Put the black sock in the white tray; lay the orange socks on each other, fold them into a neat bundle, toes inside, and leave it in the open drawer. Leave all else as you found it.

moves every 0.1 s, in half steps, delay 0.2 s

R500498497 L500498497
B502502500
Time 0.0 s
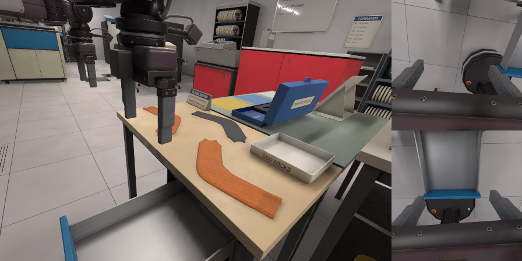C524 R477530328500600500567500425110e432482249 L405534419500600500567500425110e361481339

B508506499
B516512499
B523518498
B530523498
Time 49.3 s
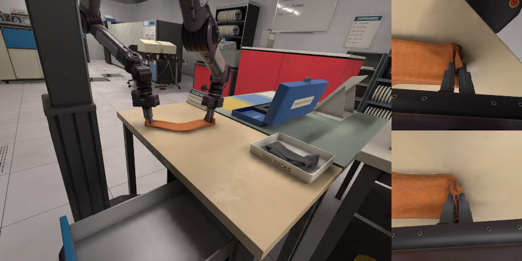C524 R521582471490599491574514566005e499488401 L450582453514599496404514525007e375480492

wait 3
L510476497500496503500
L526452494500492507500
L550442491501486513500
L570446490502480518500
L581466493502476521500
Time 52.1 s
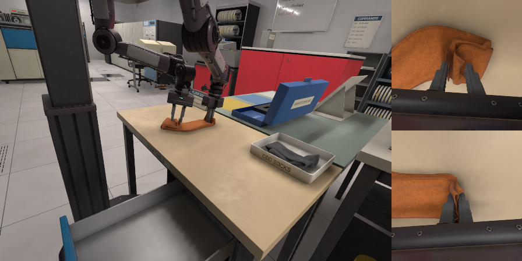C524 R521582471489599491574514566005e499488401 L481572451486599499401486493028e406499458

R487480494500504497500 L450452565504500491500
R480456491500506493500 L441470578507500490500
R470438487501510488500 L436480582508500489500
R461428483501514484500 L437480580508500489500
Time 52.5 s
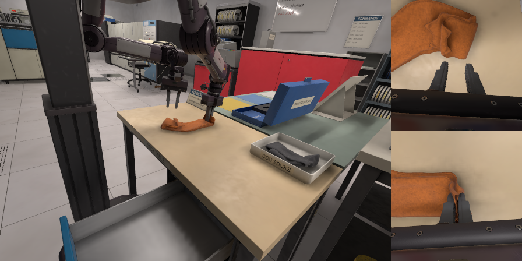C524 R518577470492599491576512564005e496491397 L471561464493600502401493492028e393497453

R450430477504518481500 L438480581507502490500
R442438474503520478500 L439480580505502489500e436474514
R436452473504522476500 L441480578506500487500e433468522
R435464474507522476500 L445482576508500489500
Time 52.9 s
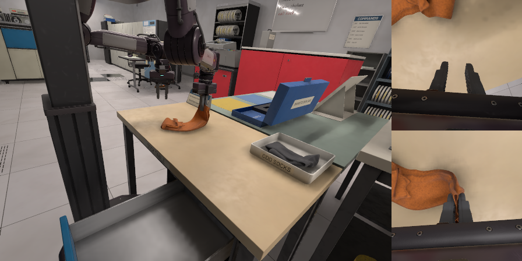C524 R508563466505600494584499554005e488497382 L457557482502600507400503493028e377492456

R433476473507522476500 L455486561506500492500
R433484473507524476500 L467488543503500495500
R436494473510524475500 L483492520502500497500
R437502471512522476500 L497496505
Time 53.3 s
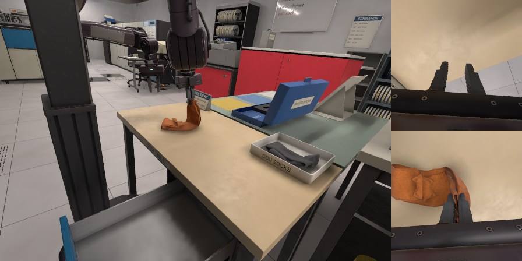C524 R494557461523597497590479538005e495497373 L447554496509599511401510493028e366485462

R437512471512520479500
R439524472512520479500
R440536475512518479500
R444542475513516482500
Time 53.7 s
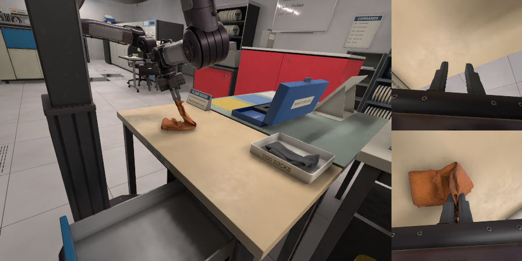C524 R480560454540592501590461520005e503494377 L446553497510599511401511493028e365484463

R459546481510512485500
R475548487507508490500
R484544491505506496500
R487536494504504498523
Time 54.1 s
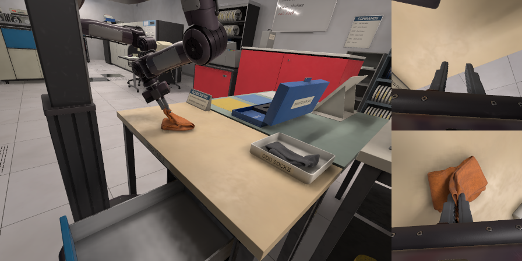C524 R471570451551586504586449508005e501493386 L446553497510599511401511493028e365484463

R493520495
R495504497
R497496498
R497494498
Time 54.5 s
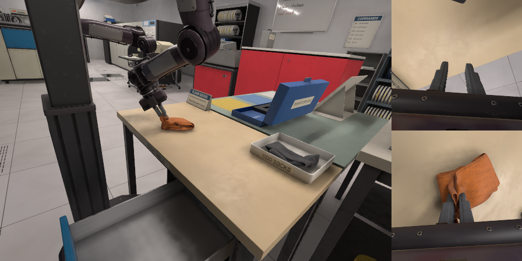C524 R469575450552585504585448506021e498493387 L446553497510599511401511493028e365484463

R497492498
R497494498
R498496499
hold
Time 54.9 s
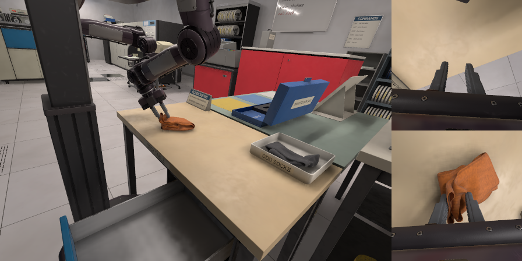C524 R469574450552585504585448506028e499493387 L446553497510599511401511493028e365484463

hold
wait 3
R501500496 L498500496
hold
hold
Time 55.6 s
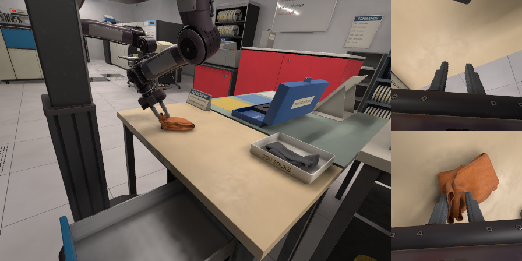C524 R469574450552585504585448506028e499493387 L446554497510599511401510493028e365484463

hold
R492474497
R485450497497498500507
R488448496492488504500
R498462496487478508514
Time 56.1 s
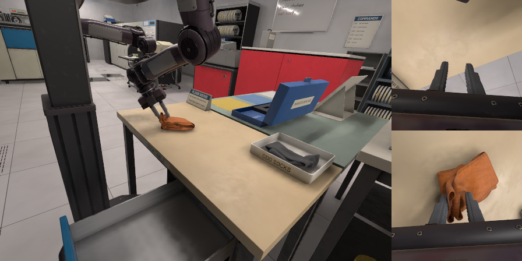C524 R468570450552585504585448506028e500493387 L446554497510599511401510493028e365484463

R508480496485474511500
R515492496485472511516
R517498497485472511500
R516500499488470511507
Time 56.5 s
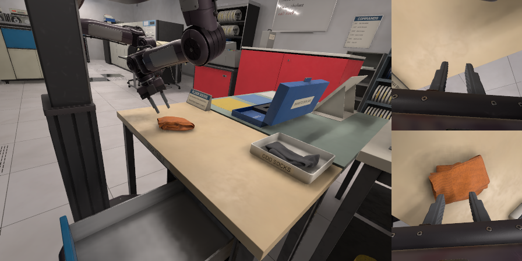C524 R468563449545589503586455526049e502494381 L446554497510599511401511493028e365484463

R516498499488470511500
R517498497488470511507
R517498497488470511500
R516498499489470512507
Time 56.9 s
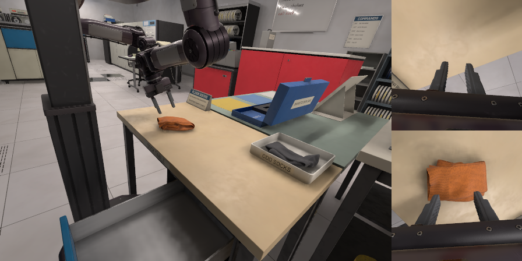C524 R472563450537593503580467549063e502495374 L446554497510599511401511493028e365484463

R514500498489470512500
R514498498489470512507
R516496499492470511500
R517498497492468511508
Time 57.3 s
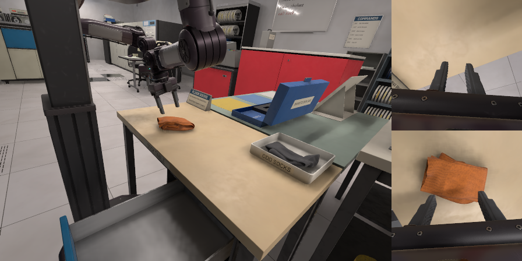C524 R475563450527596502569479570077e498496368 L446554497510599511401510493028e365484463

R517498497492468511500
R514498498495470511507
R514498498495468511500
R516498499495468511507
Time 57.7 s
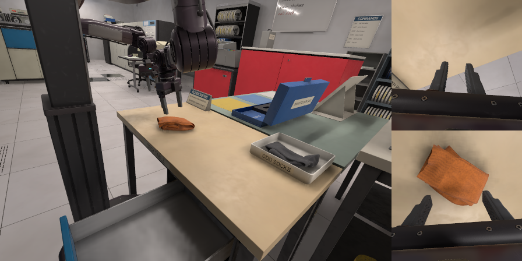C524 R479562449518598501551490585092e494497364 L446554497510599511401510493028e365484463

R516496499496468512500
R517496497496468512507
R517498497496470512500
R515498496498470510503
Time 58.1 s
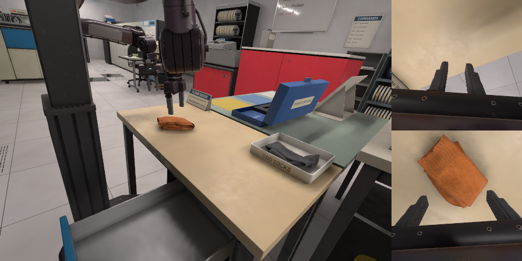C524 R482562450509600501529497596106e487498363 L446554497510599511401510493028e365484463

R511498498499476509500
R507498497500484507500
R505498496500490503500
hold
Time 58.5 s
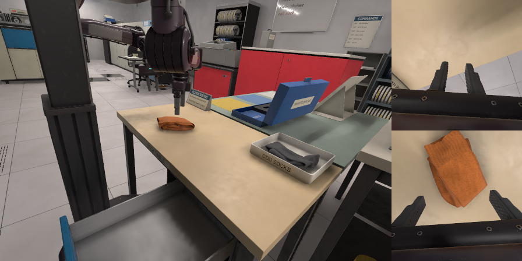C524 R485562450501600500509500600110e481499365 L446554497510599511401510493028e365484463

hold
R498500499500502500500
R497504500
R487522501500496500500
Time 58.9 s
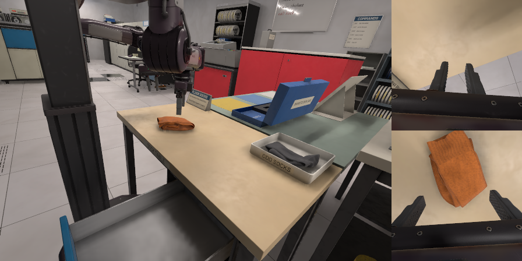C524 R486562449500600500506500600110e481499365 L446554497510599511401511493028e365484463

R476544503500492500500
R471566504500490500500
R473576503500492500500
R486568500
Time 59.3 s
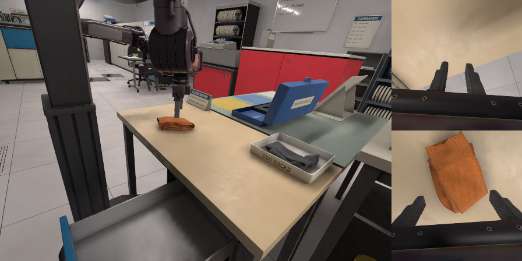C524 R482569450500600499502501600110e488498367 L446554497510599511401511493028e365484463

R496550499
R500526497
hold
R500500497
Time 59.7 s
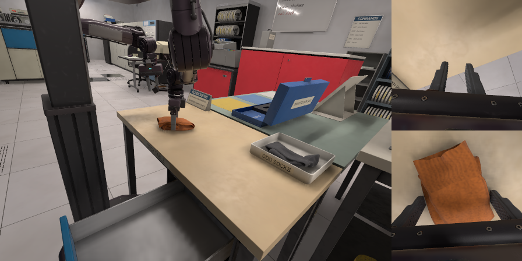C524 R479582451500600499500501600110e494497371 L446554497510599511401510493028e365484463

R498500499502500501460
R498500499502500501460
R500500497500500500460
R500500497500500500460
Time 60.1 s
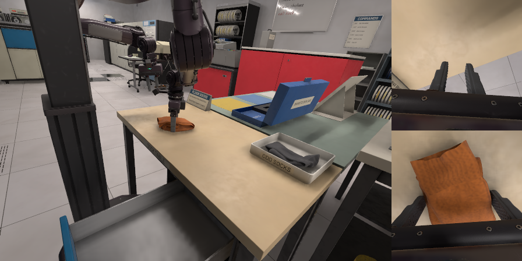C524 R479583451500600500500500600104e494497371 L446554497510599511401510493028e364484463

R500500500500500500490
R500500500500500500490
R500500497503500500490
R500500497503500500490
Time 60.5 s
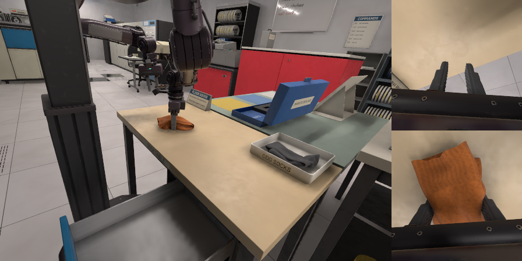C524 R479583451500600499500501600070e494497371 L446554497510599511401510493028e365484463

R500500497500500500490
R501500498500500500490
R501500498500500500490
R500500497500500500490
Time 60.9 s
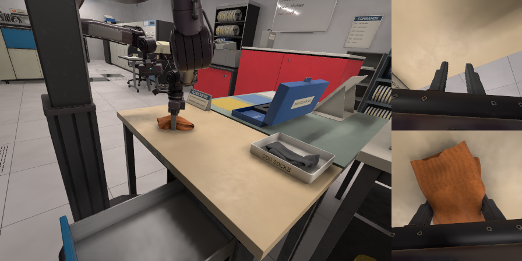C524 R479583451500600499500501600060e494497371 L446554497510599511401511493028e365484463

R500500497500500500490
R500500497503500500490
hold
R498500499500500500490
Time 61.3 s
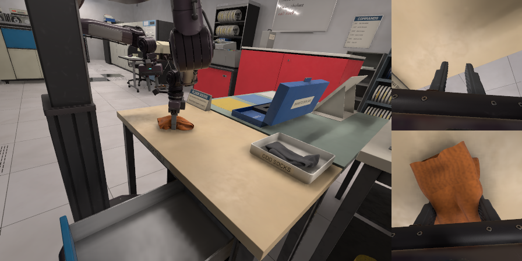C524 R479583451500600500500500600055e494497370 L446554497510599511401511493028e365484463

R500500500500500500490
R500500500500500500490
R501500498500500500490
R500500497502500501490
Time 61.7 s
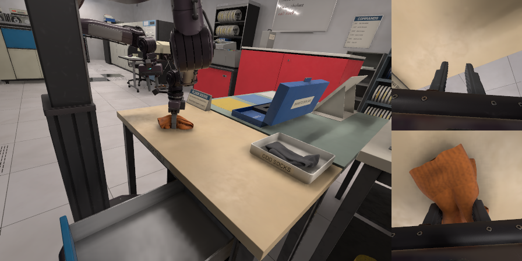C524 R479583451500600499500501600036e494497371 L446554497510599511401511493028e365484463

R500500497502500501490
hold
hold
hold
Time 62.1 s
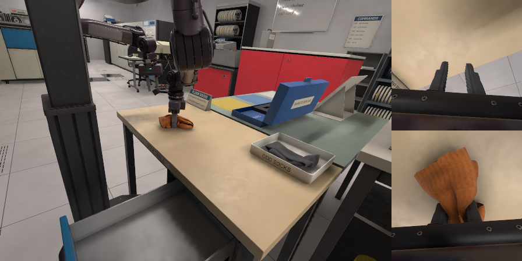C524 R479583451500600500500500600023e494497370 L446554497510599511401511493028e365484463

hold
R500476493
R502454487
R500450486
R499456487
R501474491
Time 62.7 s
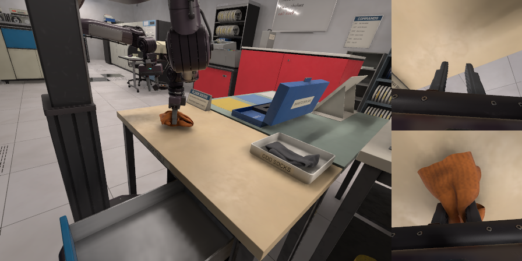C524 R479575449499600500500500600023e491498366 L446554497510599511401510493028e365484463

hold
hold
hold
hold
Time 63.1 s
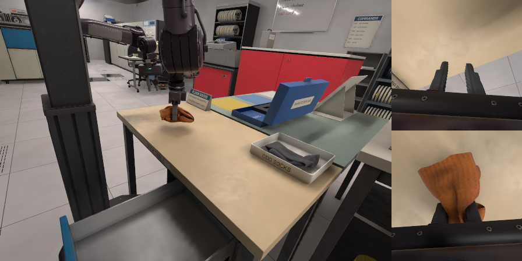C524 R480572448499600500500500600023e489498365 L446554497510599511401511493028e365484463

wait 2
R503498471e496498471
R508498440e497494442
R510500412e506488421
R513500397e514480410 L501498496
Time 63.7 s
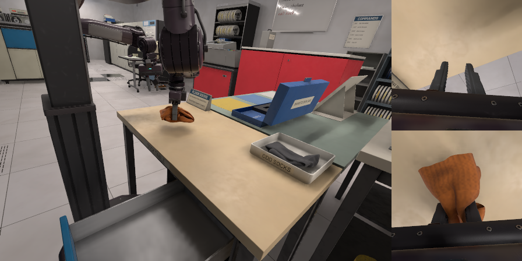C524 R480572444500600500500500600023e489497359 L446554497510599511401510493028e364484463

R514500393e519470406
R513500394e527462409
R514500393e536452410
R514500393e542442415
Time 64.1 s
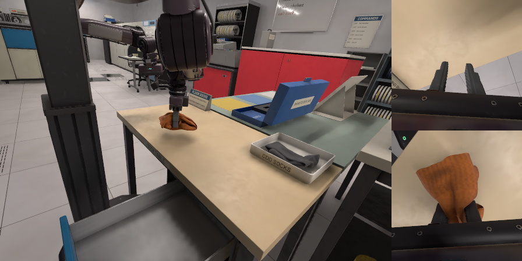C524 R484572422500600500500500600023e494491338 L446554496510599511401510493028e365484463

R513500394e545432422
R511500393
R508500394
R504502393
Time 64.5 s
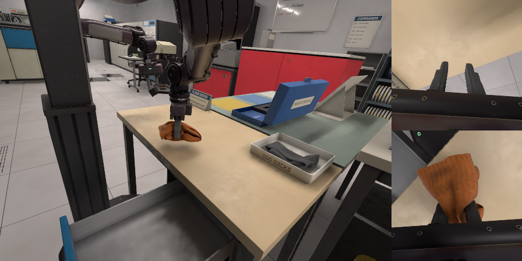C524 R487572399500600500500500600023e505476320 L446554496510599511401510493028e365484463

R496502394
R487500393
R476500395
R469502398
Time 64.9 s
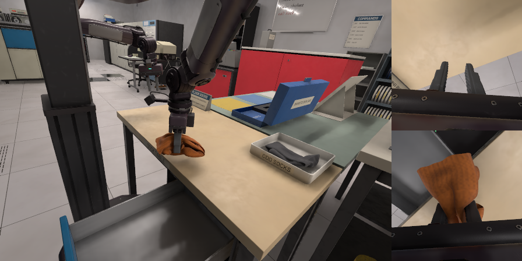C524 R488572375499600500500500600023e513458310 L446554496510599511401510493028e365484463

R461504402
R454510405
R454528412
R459550423
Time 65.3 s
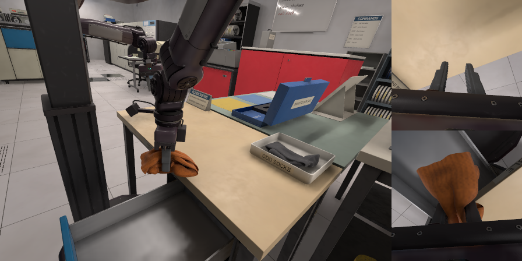C524 R481573353499600500500500600023e514448306 L446554496510599512401510493028e365484463

R466572437
R470586452
R475594463
R480598469
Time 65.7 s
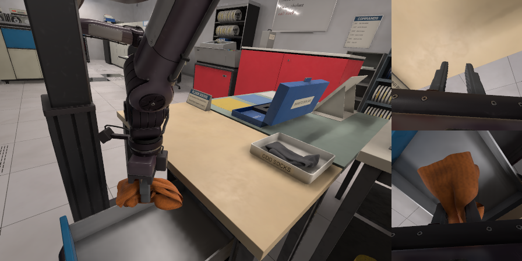C524 R473586337500600500500500600023e506456306 L446553496510599512401510493028e365484463

R488600479
R492600490
R498592496498500499500
R500580497
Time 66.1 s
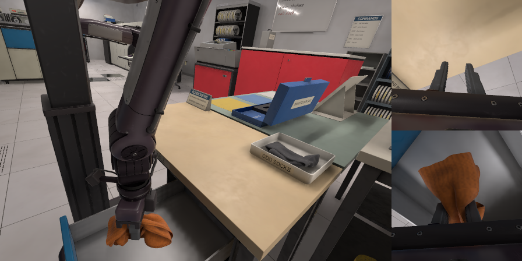C524 R469608331500600500500500600023e494472312 L446553496510599512401510493028e365484463

R501562498
R500542500
R498520499
hold
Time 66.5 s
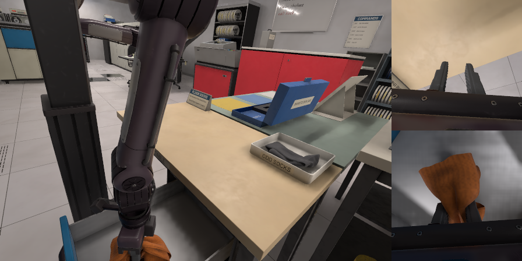C524 R469625330500600500499500600023e487483322 L446554496510599512401510493028e365484463

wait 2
R500500500500500500540
R500500500500500500540
R500500500500500500540
R500500500500500500540
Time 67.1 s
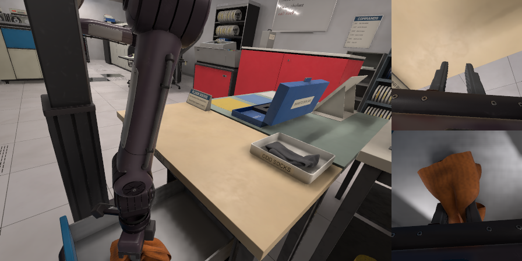C524 R469626331500600500499500600023e486483323 L446554496510599512401510493028e365484463

R500500500500500500540
R500500500500500500540
R500500500500500500537
hold
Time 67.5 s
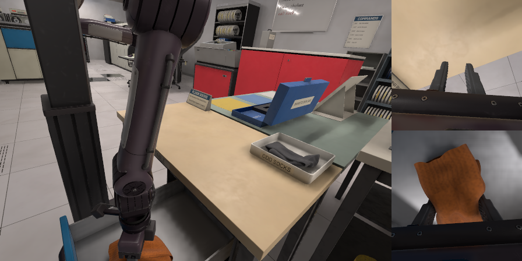C524 R469626330500600500499500600078e487483323 L446554496510599512401510493028e365484463

hold
hold
R498494499
R498472499
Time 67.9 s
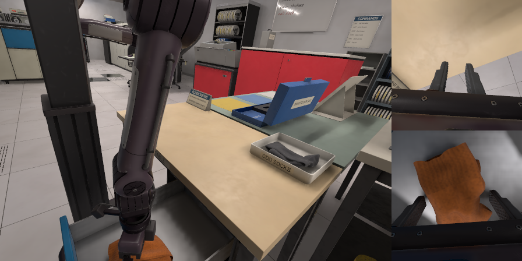C524 R469626330500600500499500600108e487484323 L446554496510599512401510493028e365484463

R500444500
R501420498
R500404500
R500396500
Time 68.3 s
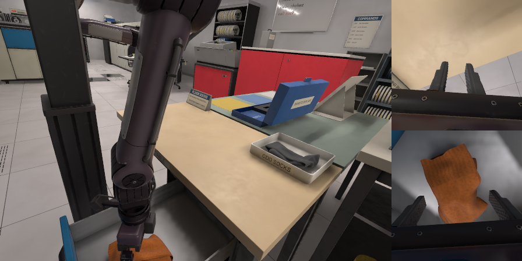C524 R469615330500600499499501600108e492475314 L446554496510599512401511493028e365484463

R500394500
R499396502
R497402500
R498420499
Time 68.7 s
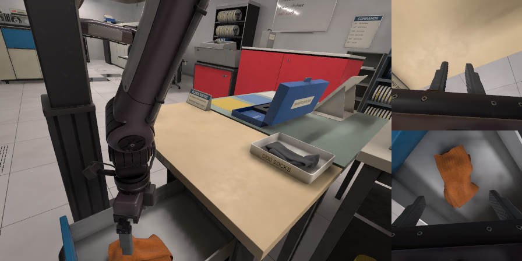C524 R469592330500600499499501600108e503458305 L446554496510599512401510493028e365484463

R500444500
R499470502
hold
hold
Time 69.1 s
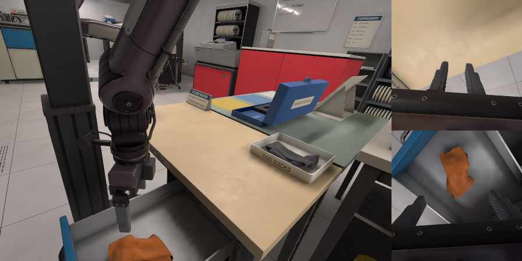C524 R469579330500600500500500600108e509449304 L446554496510599512401510493028e365484463

hold
hold
hold
R499500502
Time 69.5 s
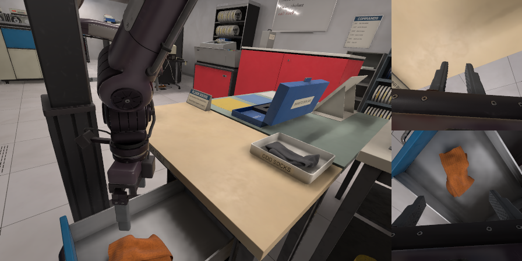C524 R469579330500600500499500600108e509449304 L446553496510599512401510493028e365484463

hold
hold
hold
hold
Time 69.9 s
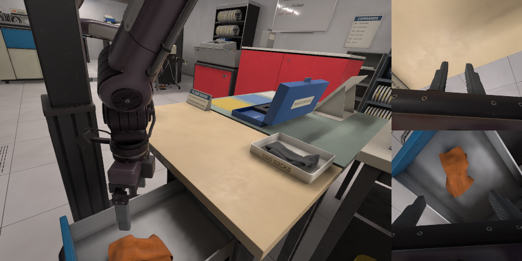C524 R469579331500600500499500600108e509449304 L446553496510599512401510493028e365484463

done
